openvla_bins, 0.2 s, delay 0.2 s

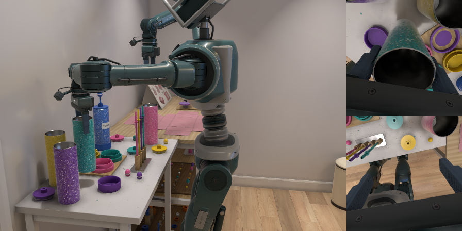R -107 -199 1541, 0 97 25, 17 -25 95, 110. L -338 45 1255, 1 97 25, -51 -21 83, 75. Base. Camera 587, 0 -97 -25

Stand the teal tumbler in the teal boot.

128 128 128 128 128 128 255 137 114 162 128 139 132 148 128 128 128
